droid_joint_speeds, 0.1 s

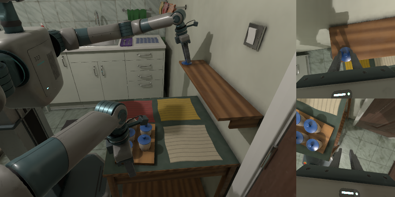R joints 83 71 -92 129 -104 79 -130, 483 -359 909, 14 2 -99, 17 -98 0, 32. L joints 92 27 -75 59 73 -89 30, 849 265 1080, 32 1 -95, 0 -100 0, 34. Torso joints 709. Base. Camera 525 -715 1437, 6 84 -54, 100 -8 -2

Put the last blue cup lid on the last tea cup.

[0.00, 0.00, 0.00, 0.00, 0.00, 0.00, 0.00, 0.75, 0.00, 0.00, 0.00, -0.01, 0.00, -0.01, -0.01, 0.77, 0.000, 0.000, 0.000, 0.00]
